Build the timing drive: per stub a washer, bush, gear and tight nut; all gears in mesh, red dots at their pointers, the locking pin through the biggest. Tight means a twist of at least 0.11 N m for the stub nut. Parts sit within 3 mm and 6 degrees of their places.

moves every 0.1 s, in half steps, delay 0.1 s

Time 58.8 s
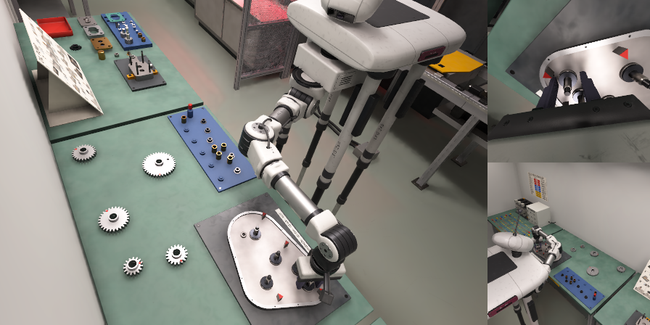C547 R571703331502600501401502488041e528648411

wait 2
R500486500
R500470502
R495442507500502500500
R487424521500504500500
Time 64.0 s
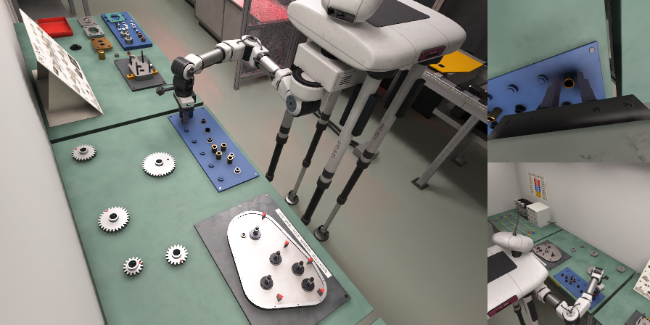C547 R466705493499600500455500590032e526654561

R500500500500500500468
hold
hold
hold
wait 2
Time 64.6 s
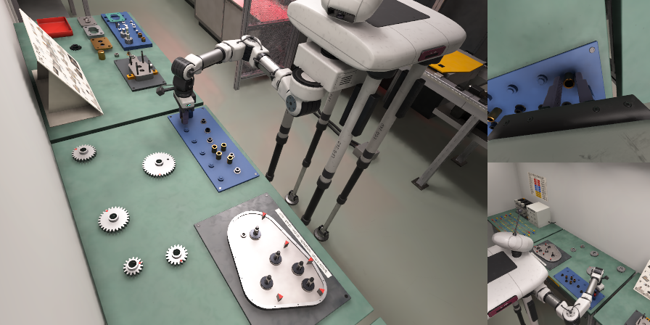C547 R466705493499600500455500590020e526654561

hold
hold
R500486498
R503470492
R513438473
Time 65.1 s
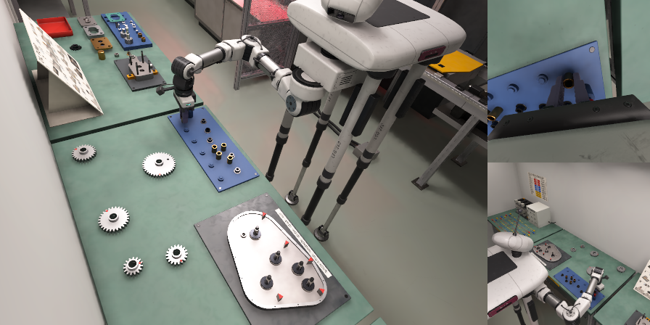C547 R466702493499600500455500590019e526653560

R528416449
R544414415
R559434390
R567462377
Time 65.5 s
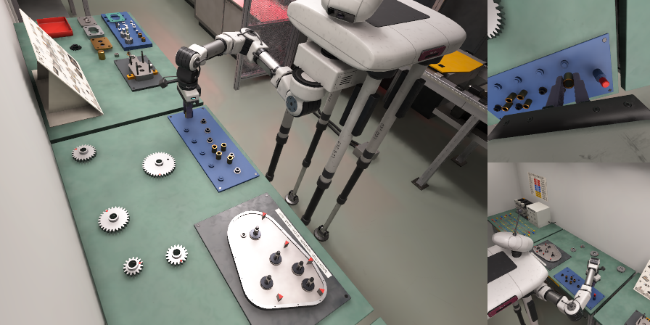C547 R473688481499600500455500589019e522646557

R569486375
R569498375
R569500373e441466419
R567500373
